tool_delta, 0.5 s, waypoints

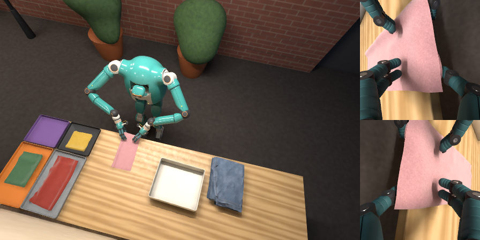R -412 1682 743, 37 69 -62, 0 -66 -75, 66, tips 0 -43 146, 12 41 146, -12 41 146. L -308 1685 723, -60 70 -39, 33 66 67, 66, tips 0 42 145, 12 -41 146, -12 -41 146. Base. Camera 2483, 5 87 48, 100 -5 0

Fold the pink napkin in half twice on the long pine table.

R509516480500500500501t500500500i500500500m500500500 L509485481500500500501t500500500i500500500m500500500 B500500500
